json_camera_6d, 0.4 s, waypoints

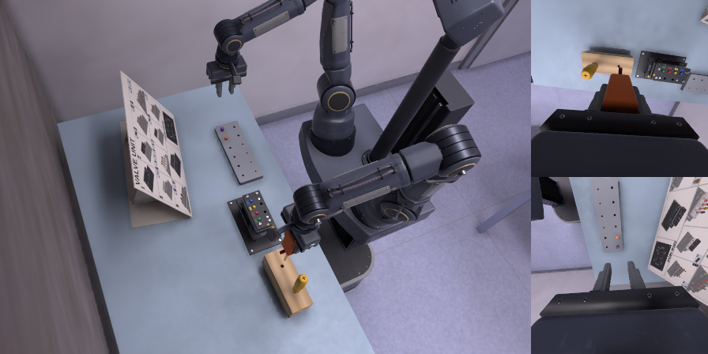R -126 -269 1382, -12 49 86, -91 30 -30, 29. L 73 168 1159, -12 49 86, -44 -80 39, 42. Base. Camera 1349, 12 -49 -86
{"right": {"position": [-0.126, -0.269, 1.382], "rotation": [0.403, 0.819, -0.408, -0.907, 0.298, -0.299], "gripper": 0.029}, "left": {"position": [0.073, 0.168, 1.159], "rotation": [-0.887, 0.335, -0.317, -0.445, -0.805, 0.394], "gripper": 0.042}, "base": [0.000, 0.000, 0.000]}

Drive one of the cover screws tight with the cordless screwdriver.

{"right": {"position": [-0.126, -0.269, 1.382], "rotation": [0.401, 0.821, -0.407, -0.908, 0.298, -0.295], "gripper": 0.029}, "left": {"position": [0.065, 0.113, 1.150], "rotation": [-0.888, 0.336, -0.314, -0.444, -0.807, 0.389], "gripper": 0.032}, "base": [0.000, 0.000, 0.000]}
